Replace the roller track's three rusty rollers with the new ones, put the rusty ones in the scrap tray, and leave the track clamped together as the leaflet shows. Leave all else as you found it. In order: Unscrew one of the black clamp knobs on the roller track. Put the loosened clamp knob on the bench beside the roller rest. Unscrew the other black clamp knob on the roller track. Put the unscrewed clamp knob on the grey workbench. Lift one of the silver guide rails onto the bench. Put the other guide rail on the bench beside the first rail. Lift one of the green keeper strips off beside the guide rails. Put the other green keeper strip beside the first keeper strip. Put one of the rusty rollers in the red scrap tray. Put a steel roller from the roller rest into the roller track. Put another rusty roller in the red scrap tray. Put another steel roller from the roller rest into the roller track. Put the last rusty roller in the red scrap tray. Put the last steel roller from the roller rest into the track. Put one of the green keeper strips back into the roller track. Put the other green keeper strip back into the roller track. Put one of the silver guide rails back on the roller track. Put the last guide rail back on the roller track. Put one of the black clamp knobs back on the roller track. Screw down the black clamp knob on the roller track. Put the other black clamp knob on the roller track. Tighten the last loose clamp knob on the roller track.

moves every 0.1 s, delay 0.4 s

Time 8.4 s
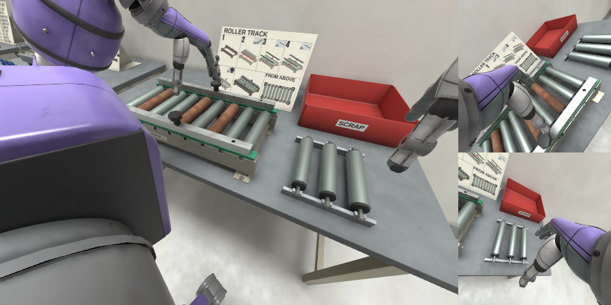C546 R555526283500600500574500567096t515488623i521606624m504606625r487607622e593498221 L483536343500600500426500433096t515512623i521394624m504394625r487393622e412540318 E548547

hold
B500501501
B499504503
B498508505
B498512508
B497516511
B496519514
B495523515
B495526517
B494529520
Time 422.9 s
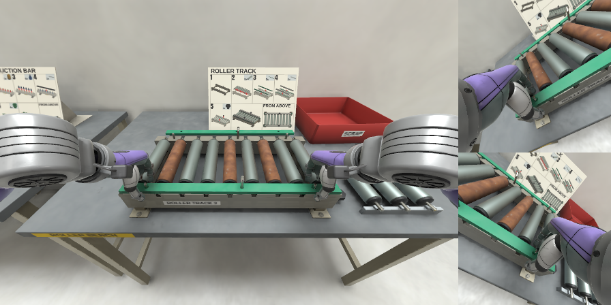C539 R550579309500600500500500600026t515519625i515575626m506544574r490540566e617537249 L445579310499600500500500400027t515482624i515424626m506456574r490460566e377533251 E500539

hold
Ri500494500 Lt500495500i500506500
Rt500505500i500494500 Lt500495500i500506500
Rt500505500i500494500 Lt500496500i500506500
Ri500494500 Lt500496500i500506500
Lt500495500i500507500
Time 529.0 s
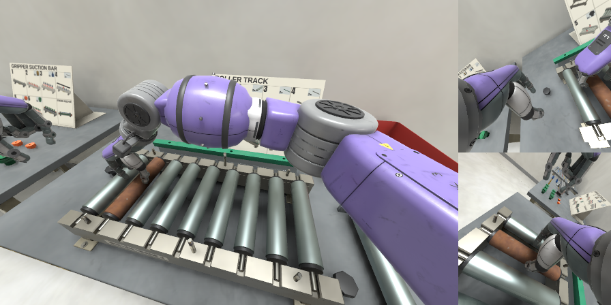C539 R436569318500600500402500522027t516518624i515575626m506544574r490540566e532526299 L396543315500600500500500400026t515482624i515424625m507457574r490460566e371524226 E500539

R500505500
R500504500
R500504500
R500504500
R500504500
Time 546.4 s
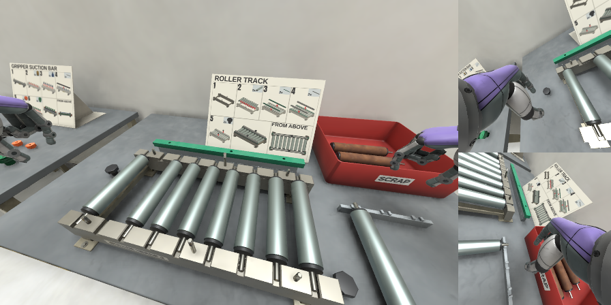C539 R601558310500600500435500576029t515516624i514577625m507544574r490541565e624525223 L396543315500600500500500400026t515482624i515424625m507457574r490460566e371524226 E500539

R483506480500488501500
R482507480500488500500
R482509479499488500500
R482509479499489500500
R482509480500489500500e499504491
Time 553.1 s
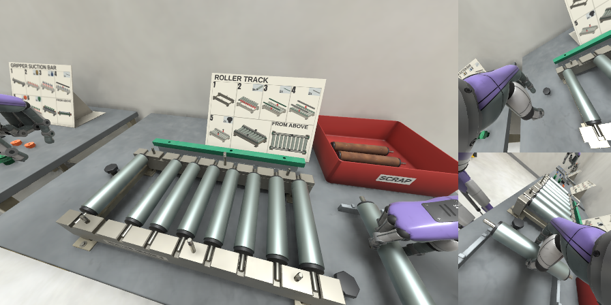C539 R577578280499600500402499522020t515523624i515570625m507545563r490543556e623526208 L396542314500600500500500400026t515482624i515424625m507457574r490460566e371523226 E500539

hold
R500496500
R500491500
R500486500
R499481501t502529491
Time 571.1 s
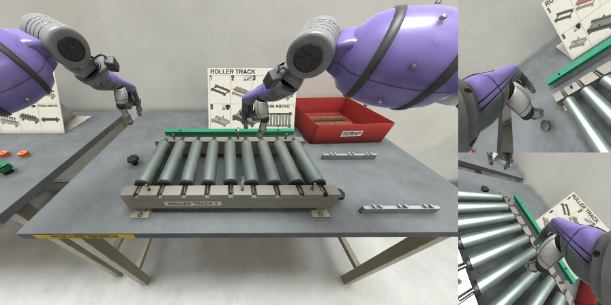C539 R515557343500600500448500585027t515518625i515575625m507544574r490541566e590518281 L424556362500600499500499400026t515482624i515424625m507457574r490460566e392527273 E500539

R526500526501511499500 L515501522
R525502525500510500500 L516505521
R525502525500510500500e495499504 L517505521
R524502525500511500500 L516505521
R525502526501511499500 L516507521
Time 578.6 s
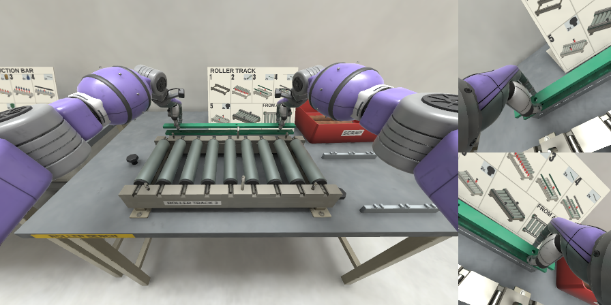C538 R553576394500600500499500600010t515530624i516566625m507545563r490542556e571528297 L448576393500600500501500400010t515470624i515434625m507455563r490458556e430532296 E500539

R500495500 L500495500
R500491500 L500491500
R500488499 L500488499
R500484499 L500484499501500501500
R500481500 L500480500
R499477500 L500477499500500500500
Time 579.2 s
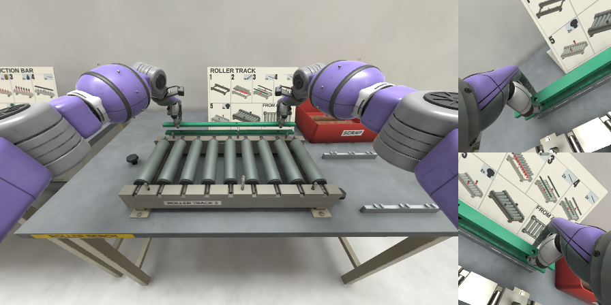C538 R553575394500600500499500600010t515530624i516566625m507545563r490542556e570527297 L448574393500600500501500400010t515470624i515434625m507455563r490458556e430532296 E500539

R500474498 L500475497
R500477491 L501476491e490486496
R500481484 L501481484
R500489477e530488487 L500489478
R500494474t503517495m500500499r499501499 L500495474
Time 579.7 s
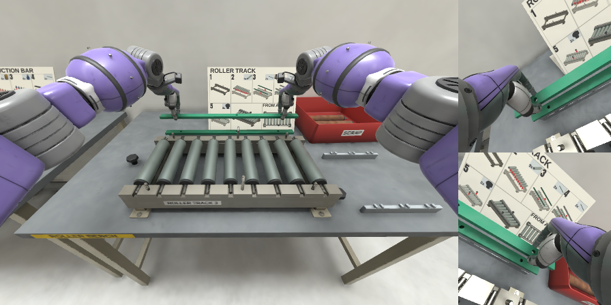C538 R553564394500600500499500600010t515530624i516566625m507545563r490542556e569523297 L448564392500600500501500400010t515470624i515434625m507455563r490458556e430527296 E500539

R500499473 L500499472
R500502472 L500502472
R500499472 L500500472
R500498472e521494485 L500499473
R500499473 L500499473
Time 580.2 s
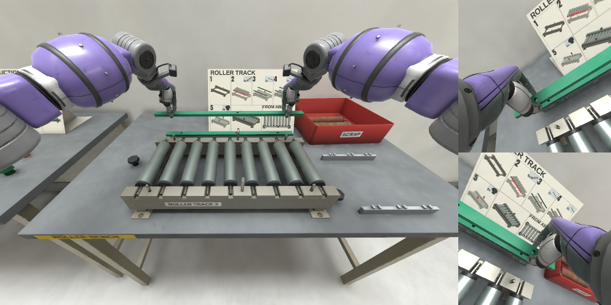C538 R550557383500600501500499600010t515530624i516566625m507545563r490543556e578516291 L445556382499600501500501400010t515470624i515434625m507455563r490457556e414521292 E500539

R500499473 L501499473
R500498474 L501498473
R500499473 L501499473
R500499473 L501499473e485497486
R500499473e513497485 L500499473
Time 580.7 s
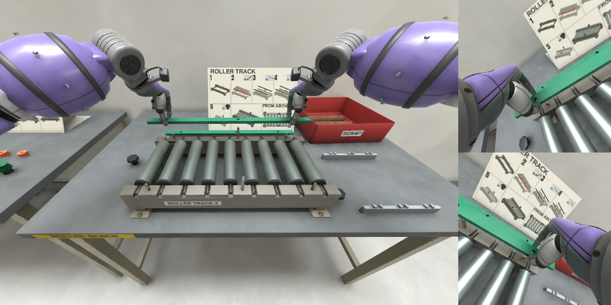C538 R553558369500600501499499600010t516530624i516566625m507545562r489543555e596516283 L448558367499600501501501400010t515470624i515434625m507455563r490457556e405525283 E500539

R499499472 L500499473e487499487
R499498473 L501499473
R500498474 L501498473
R500500474499500500500 L501500473
R500500473 L501500473
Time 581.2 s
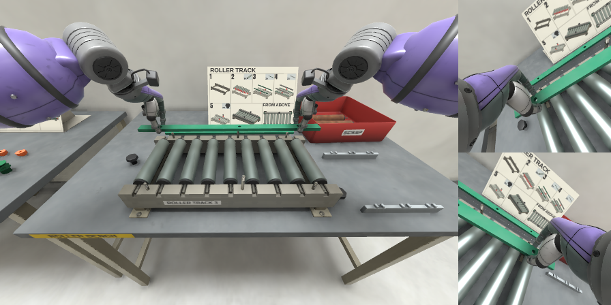C539 R551559350500600501500499600010t516530624i516566625m507545562r489543555e602517270 L446559349500600501500501400010t515470624i515434625m507455563r490457556e393527274 E500539

R500500473 L501500473
R500500474e509499486 L501499474
R499499474 L500499475
R499499473 L500499475
R500499473 L500499473e492497486
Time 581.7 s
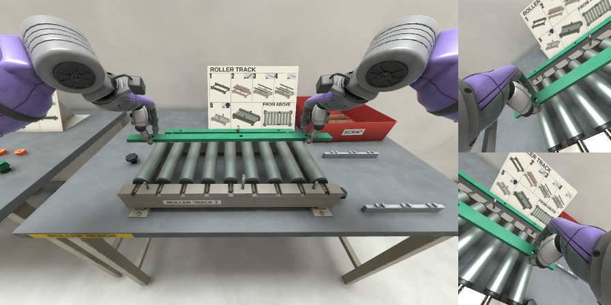C538 R554555338500600501499499600010t516530624i516566625m507545562r489543555e612515266 L449555336500600501501501400010t514470624i515434625m507455563r490457556e390524267 E500539

R500499474 L500499473
R500500474 L500500474
R500502477 L500502477
R501503481 L501503481
R501506487 L501506487
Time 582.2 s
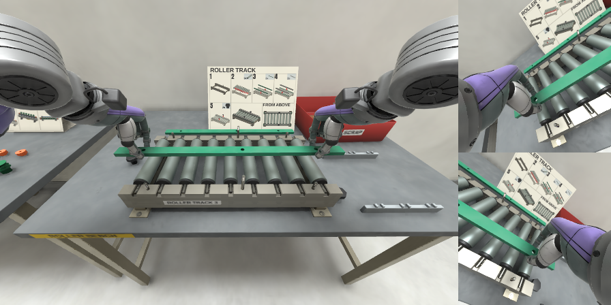C538 R554556323500600501499499600010t516530624i516566625m507545562r489543555e617516258 L449555321500600501501501400010t514470624i515434625m507455563r490457556e385524260 E500539

R500509493 L501509493
R500509497 L500509497
R500505499 L499506499
R499502500 L500503500
hold
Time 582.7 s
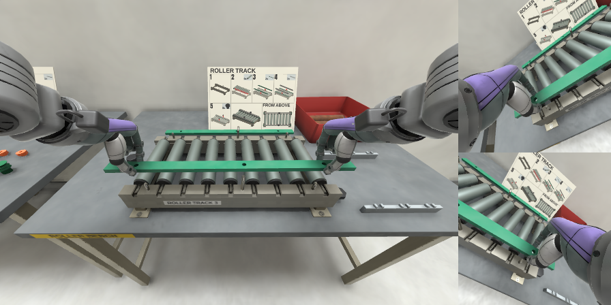C539 R551561310500600500500500600010t516530624i516566625m507545562r489543555e617521248 L446561309500600501500501400010t515470624i515434625m507455563r490457556e379527253 E500539

hold
R500500500
hold
hold
R500501500 L500500500
R500502499 L501502500
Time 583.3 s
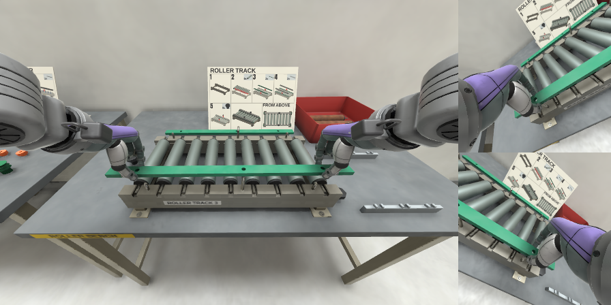C538 R554560313500600500499500600010t516530624i516566625m507545562r489543555e621519252 L449560311500600500501500400010t515470624i515434625m507455563r490457556e382526253 E500539

R501503499 L501504499
R501503499 L501504499
R500504499 L500503500
R500504500 L500503500
R500503500 L500504500
R500503500 L500504500
R500504500 L500504500
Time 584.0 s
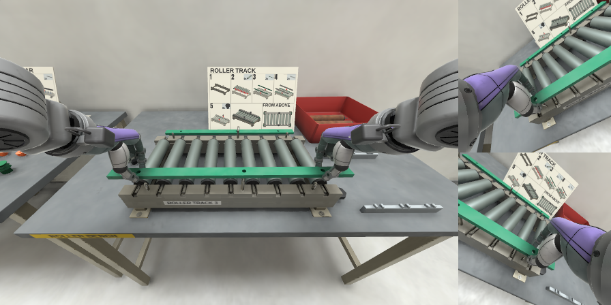C539 R551564309500600500500500600010t516530624i516566625m507545562r489543555e617523247 L446564309500600500500500400010t515470624i515434625m507455563r490457556e378529252 E500539

R500504500 L500504500
R500504500 L500503500
R500504500 L500503500
R500503500 L500504500
R500503500 L500504500t503485496r500499500
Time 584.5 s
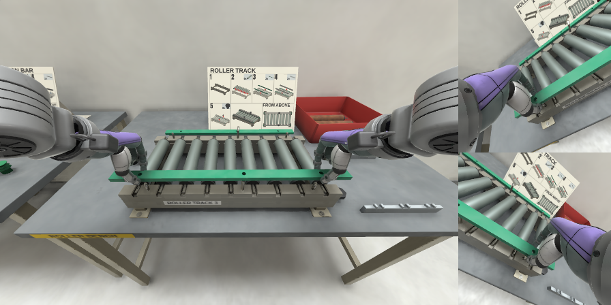C538 R554564312500600500499500600010t516530624i516566625m507545562r489543555e621521251 L449564311500600500501500400010t515470624i515434625m507455563r490457556e382527253 E500539

R500504500 L500503500
R500504500 L500503500
R500504500 L500504500
R500504499 L500504500
R500503499 L500504500
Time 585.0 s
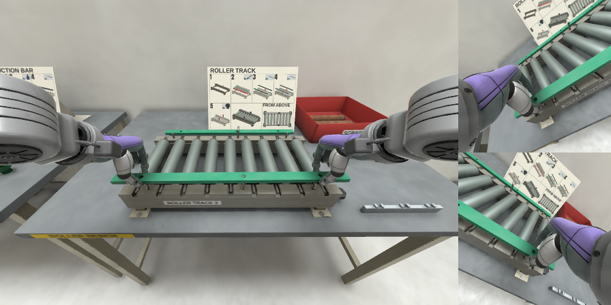C538 R554566312500600500499500600010t516530624i516566625m507545562r489543555e621522251 L449566311500600500501500400010t515470624i515434625m507455563r490457556e382528253 E500539

R500503500 L500504500
R500504500 L500504500
R500504500 L500503500
R500503500 L500502500
R500501500 L500501500
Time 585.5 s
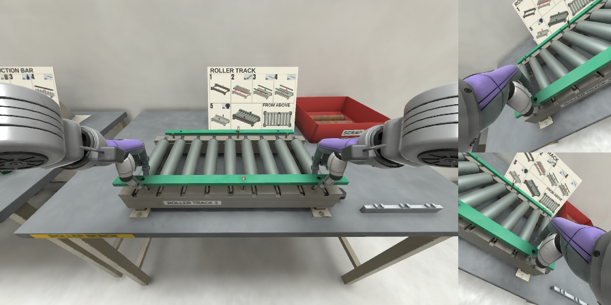C538 R554568312500600500499500600010t516530624i516566625m507545562r489543555e621522251 L449568311500600500501500400010t515470624i515435625m507455563r490457556e381529253 E500539

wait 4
R500501500t501516495i502482494 L500501500
R500502500 L500502500
R500503500 L500503500
R500503500 L500504500
R500503500 L500504500
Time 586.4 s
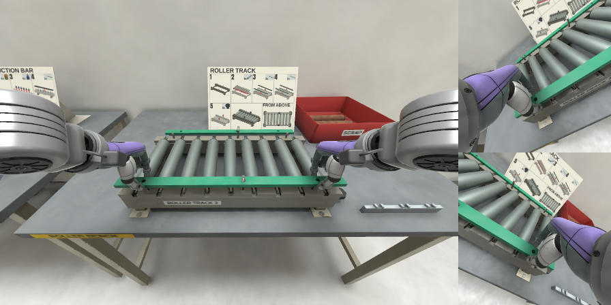C538 R554570312500600500499500600010t516530624i516566625m507545562r489543555e622523251 L449570311500600500501500400010t515470624i515435625m507455563r490457556e381529253 E500539

R500503500 L499503500
R500504500 L499503500
R500504500 L500503500
R500504500 L500503500
R500503500 L500503500t501485495i503516495
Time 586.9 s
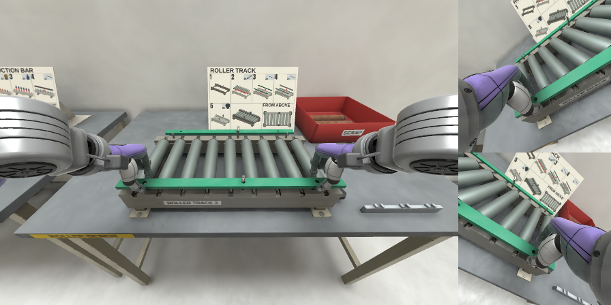C538 R554571312500600500499500600010t516530624i515565625m507545562r489543555e622524251 L449571311500600500501500400010t515470624i515435625m507455563r490457556e381530253 E500539

R500503500 L500504500e500498499
R500503500 L500504499
R500504500 L500504500
R500504500 L500504500
R500503500 L500503500
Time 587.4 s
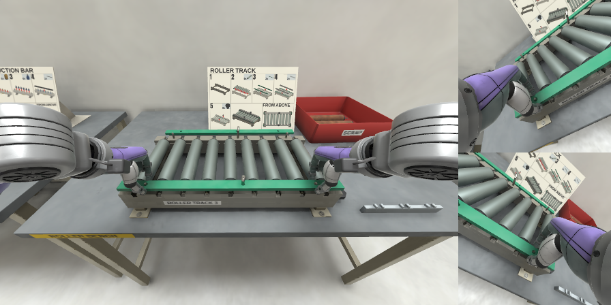C539 R551576309500600500500500600010t516530624i515565625m507545562r489543555e618527247 L446576309500600500500500400010t515470624i515435625m507455563r490457556e378533251 E500539

R500503500 L500503500
R500503500 L500503500
R500503500 L500503500
R500503500 L500504499
R500500500 L500500500
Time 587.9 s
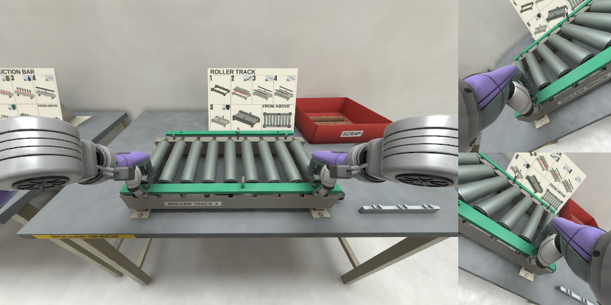C538 R550574312500600500500500600010t516530624i515565625m507545562r489543555e617523250 L445574312500600500500500400010t515470624i516434625m507455563r490457556e376529254 E500539

hold
L500500500
R500500500
hold
hold
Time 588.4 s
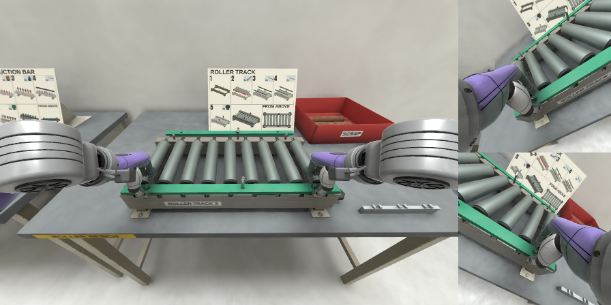C539 R554577312500600500499500600010t515530624i515565625m507545562r489543555e621525251 L449577312500600500501500400010t515470624i516435625m507455563r490457556e381532253 E500539

Rt501510498i502490498 Lt501492498i501509498
Rt500501500i500499500 Lt500499500i500501500
Rt500499500i500501500 Lt500501500i500499500
Rt500499500i500501500 Lt500502500i500499500
Rt500498500i500502500 Lt500502500i500498500
Rt500498500i500502500 Lt500503500i500498500
Rt500490500i500508500m500499504r500498503 Lt500508500i500492500m500501504r500501503
Ri500508500m500499506r500499505 Lt500508500i500493500m500501507r500502506
Ri500505500 Li500495500m500502507r500503507
Rt500498500i500502500m499500506r501499506 Lt500503500m499500506r500502506
Rm499500506r501499505 Lm499500504r500501504
Lm500499503
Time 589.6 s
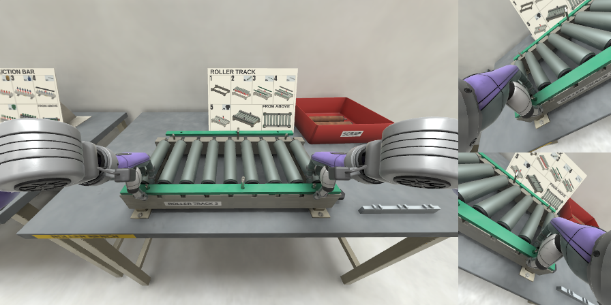C538 R550575312500600500500500600020t515523625i515572626m507544564r489542557e617523250 L445574312500600500500500400020t515477624i515428625m507456565r490457558e376529254 E500539

Rm500500503r500499503
Lm500500501r500500501
hold
hold
R500498500 L500498500
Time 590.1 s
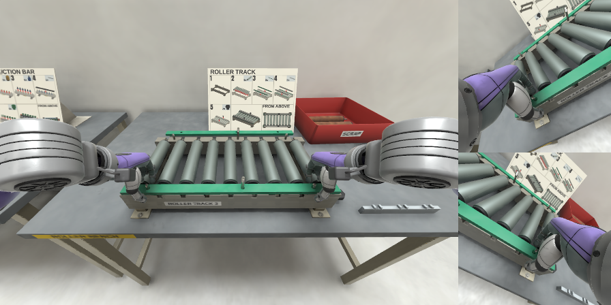C538 R550575312500600500500500600026t515518625i515576626m506544573r490541565e617523250 L445574312500600500500500400026t515481624i515425625m506457573r490460565e376529254 E500539

R500495500 L500495500
R500491500 L501491500
R500487500 L501488500
R501483500 L500484500
R501480500 L500480501
R500477504 L500477504
R499477509 L500476509
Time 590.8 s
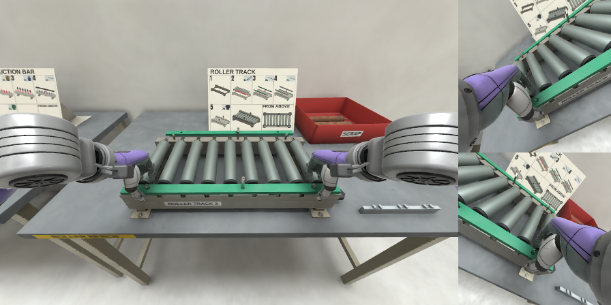C538 R550572312500600500500500600026t515518625i515576626m506544574r490540566e617522250 L445572312500600500500500400026t515481624i515425625m506457574r490460566e376529254 E500539

R499484517 L500483517
R499491524 L499491525
R500497528e492493515 L499497529
R500499529 L500499529
R499500529 L500500529
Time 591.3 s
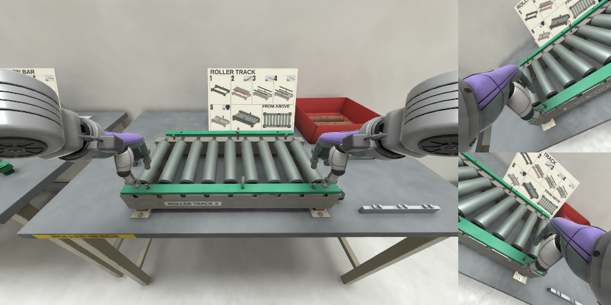C539 R554564314500600500499500600026t515518625i515576626m506544574r490540566e620521252 L449564313500600500501500400026t515481624i515425625m506457574r490460566e382528255 E500539

R499500529 L500501529
R499499529 L500500529
R500499529 L500500529
R500499529e489496515 L499500529e510498513
R500500529 L499499529
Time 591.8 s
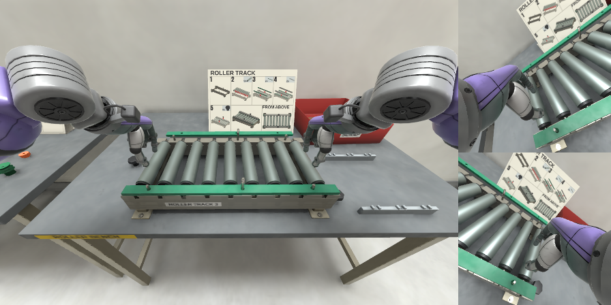C538 R550560329500600499500501600026t515518625i515576626m506544574r490540566e611517260 L445560329500600500500500400026t515481624i515425625m506457574r490460566e382526264 E500539

R499500528 L499499528
R500500529 L500500528
R500499528 L500499529
R500500528 L500499529
R499500529e484498515 L500499529
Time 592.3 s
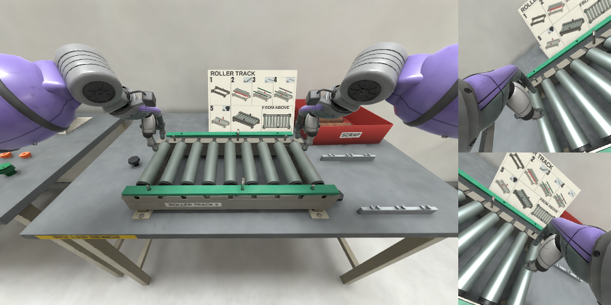C539 R554562345500600499499501600026t515518625i515576626m506544574r490540566e610519269 L449563345500600500501500400026t515481624i515425625m506457574r490460566e392529271 E500539

R499499530 L499499529e515496514
R499498529 L499499528
R499499527 L500499528
R500500527e480499514 L501500529
R499500528 L500500529e522498515
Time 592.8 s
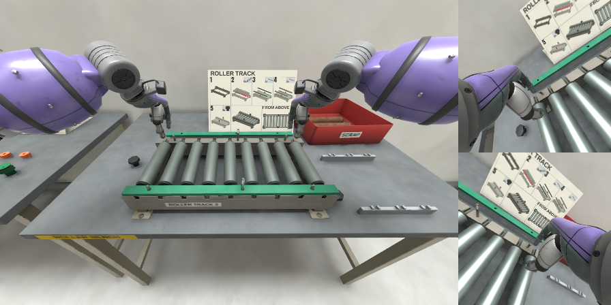C539 R553563361500600499499501600026t515518625i515576626m506544574r490540566e601519278 L449562361500600500501500400026t515481624i515425625m506457574r490460566e400529280 E500539

R499498529 L500499529
R499497530 L500497530
R500503529 L499505529
R500504528 L499505528
R500512523 L500512522
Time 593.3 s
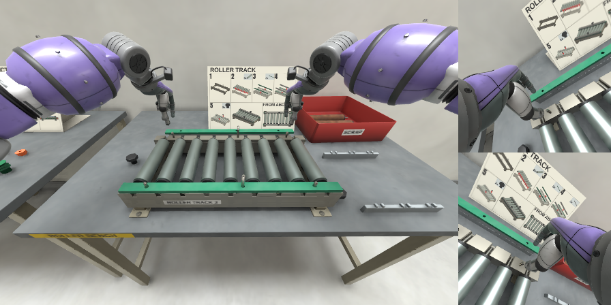C539 R550562373500600499500501600026t515518625i515576626m506544574r490540566e587518283 L446562374500600499500499400026t515481624i515425625m506457574r490460566e408528286 E500539

R500520517 L501520516
R500526509 L500526509
R500528503 L500528503
R501525500 L500525500
R501522499 L500522499
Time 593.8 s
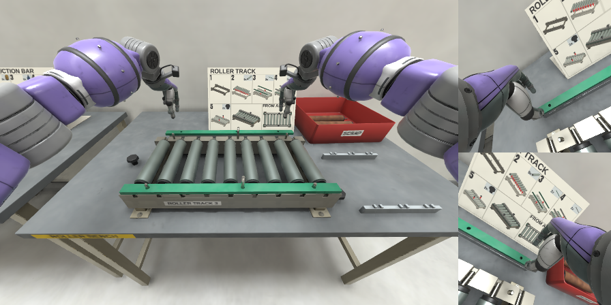C538 R552562392500600499499501600026t515518625i515576626m506544574r490540566e573520296 L448562391500600500501500400026t515481624i515425625m506457574r490460566e428526295 E500539

R500519500 L500518500
R499515500 L500515500
R499510500 L500510500e499501499
R500506500 L500506499
L499502500
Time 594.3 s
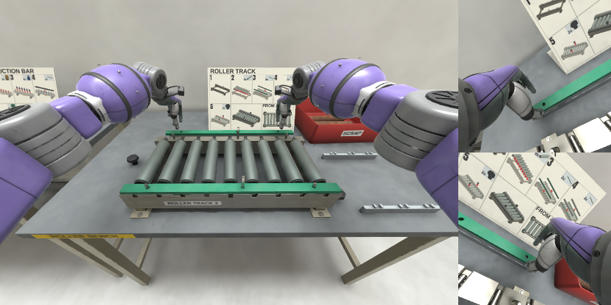C538 R552575394500600500499500600026t515518625i515576626m506544574r490540566e571528297 L448576393500600500501500400026t515481624i515425625m506457574r490460566e430533296 E500539

R500501500 L499502500
hold
hold
hold
R500501500 L500501500
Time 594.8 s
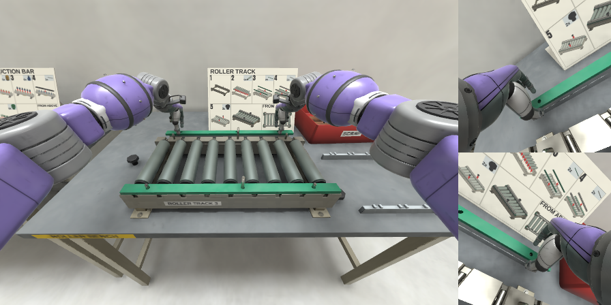C539 R550583391500600500500500600026t515518625i515576626m506544574r490540566e568533294 L446584391500600500500500400026t515481624i515425625m506457574r490460566e426537294 E500539

R500503500 L500502500
R500504500 L500504500
R500504500 L500504500
R500504500 L500504500
R500504500 L500504500
R500504501 L500504500
R500504501 L500504501
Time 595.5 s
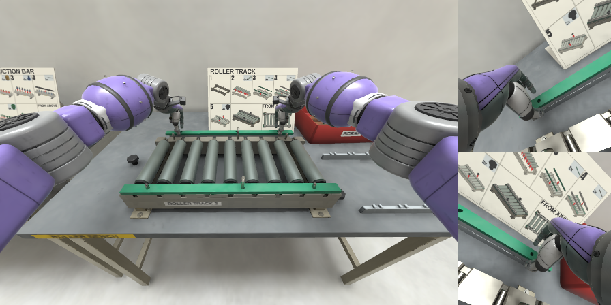C538 R552582394500600500499500600026t515518625i515576626m506544574r490540566e571531297 L448582393500600500501500400026t515481624i515425625m506457574r490460566e429535296 E500539

R499504500 L500504501
R500504500 L500504500
R501503500 L500504500
L500502500
R500501500
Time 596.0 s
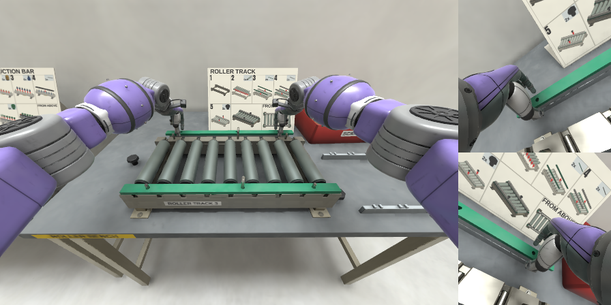C538 R552584394500600500499500600026t515518625i515576626m506544574r490540566e570532297 L448584393500600500501500400026t515481624i515425625m506457574r490460566e430536296 E500539

hold
hold
Rt500507500i500495500 Lt500496500i500504500
hold
Ri500495500 Lt500496500
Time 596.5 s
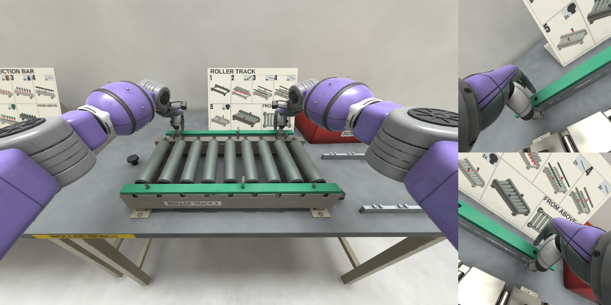C538 R552585394500600500499500600026t515518625i515576626m506544574r490540566e570533297 L448586393500600500501500400026t515481624i515425625m506457574r490460566e430537296 E500539

Rt500506500i500494500 Lt500497500i500504500
Rt500506500 Lt500497500
Rt500506500i500494500 Lt500497500i500504500
Rt500506500i500494500 Lt499497500i499504500
Rt500505498i500495498 Lt499497500i499504500
Rt500511496i501489496m500500498r500500498 Lt500497500i500504500
